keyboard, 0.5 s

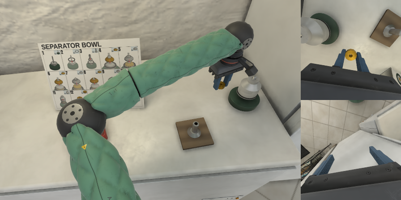R 689 423 250, 0 100 0, -97 0 24, 110. L 233 533 480, 0 100 0, -94 0 -35, 32. Camera 662, -6 78 62, 100 8 0

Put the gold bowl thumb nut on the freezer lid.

R> a1 w1 L> a32 f93 s3 e8 x10
